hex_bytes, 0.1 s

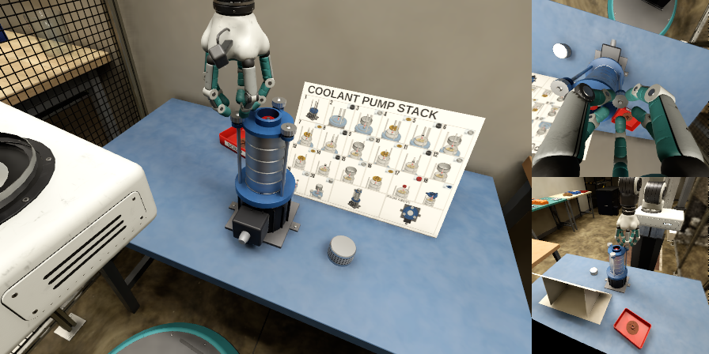R -43 255 470, 0 100 0, -47 0 88, 37, tips 0 -26 146, 25 -8 146, 16 21 146, -15 22 147, -25 -8 147. Base. Camera 584, 2 68 73, 100 -3 0

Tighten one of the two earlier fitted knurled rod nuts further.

7FF802841800800800C5D8008008008008008008008008008008008008117F77FC800800800
